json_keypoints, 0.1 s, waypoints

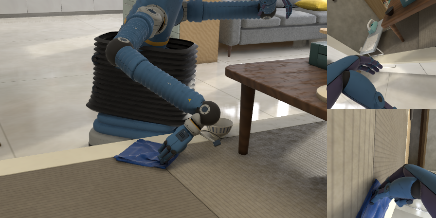R 483 -1012 16, -58 21 -79, -28 -96 -5, 0, tips 16 29 144, 15 44 144, 6 36 77, -9 33 61. L 703 -28 426, 0 0 -100, -100 0 0, 116, tips 15 27 139, 23 -111 142, 6 -111 142, -10 -112 137. Camera 992 -2520 749, -31 90 -32, 94 33 2
{"right": {"points": [552.9, -1037.7, 110.7, 485.9, -1002.8, 16.9, 480.4, -1022.0, 15.8], "thumb": [16.0, 28.8, 144.4], "index": [15.4, 44.4, 143.5], "middle": [6.1, 35.5, 76.6], "ring": [-8.7, 33.1, 60.7]}, "left": {"points": [703.3, -27.6, 546.3, 635.0, -27.8, 426.4, 771.2, -27.7, 426.2], "thumb": [15.2, 26.8, 138.8], "index": [23.0, -110.9, 142.2], "middle": [6.0, -110.9, 142.1], "ring": [-10.5, -111.6, 137.4]}}

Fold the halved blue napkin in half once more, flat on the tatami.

{"right": {"points": [544.4, -1034.1, 132.6, 484.3, -999.9, 34.0, 478.5, -1019.0, 33.0], "thumb": [15.0, 38.7, 144.2], "index": [17.1, 33.6, 138.7], "middle": [7.1, 35.5, 72.7], "ring": [-8.7, 35.4, 57.7]}, "left": {"points": [703.2, -27.4, 546.4, 634.9, -27.3, 426.5, 771.1, -27.2, 426.3]}}
